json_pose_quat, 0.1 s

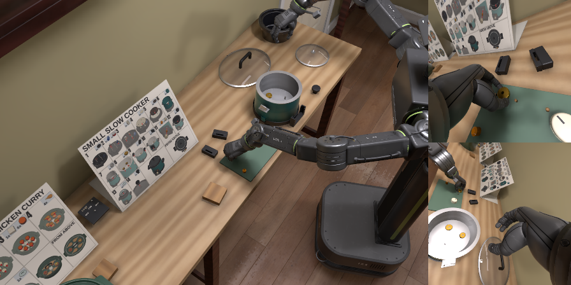R 563 -199 320, -1 0 -100, 87 49 0, 35, tips 13 15 104, 20 63 105, 5 63 105, -8 34 55, -18 33 50. L 689 172 23, 5 -17 -98, -95 -32 0, 12, tips 12 -22 104, 13 -55 105, 6 -37 56, -8 -34 51, -18 -33 46. Base. Camera 568 1144 1399, 12 -59 -80, -98 -19 0
{"right": {"position": [0.563, -0.199, 0.320], "rotation": [0.004, -0.503, -0.864, 0.000], "gripper": 0.035, "thumb": [0.013, 0.015, 0.104], "index": [0.020, 0.063, 0.105], "middle": [0.005, 0.063, 0.105], "ring": [-0.008, 0.034, 0.055], "little": [-0.018, 0.033, 0.050]}, "left": {"position": [0.689, 0.172, 0.023], "rotation": [0.054, 0.809, -0.581, 0.071], "gripper": 0.012, "thumb": [0.012, -0.022, 0.104], "index": [0.013, -0.055, 0.105], "middle": [0.006, -0.037, 0.056], "ring": [-0.008, -0.034, 0.051], "little": [-0.018, -0.033, 0.046]}, "base": [0.000, 0.000, 0.000]}

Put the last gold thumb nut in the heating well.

{"right": {"rotation": [0.005, -0.503, -0.864, 0.000], "gripper": 0.036, "ring": [-0.009, 0.034, 0.055]}, "left": {"position": [0.689, 0.171, 0.024], "gripper": 0.000, "thumb": [0.013, -0.033, 0.101], "index": [0.015, -0.044, 0.102], "ring": [-0.008, -0.034, 0.050], "little": [-0.018, -0.033, 0.044]}}
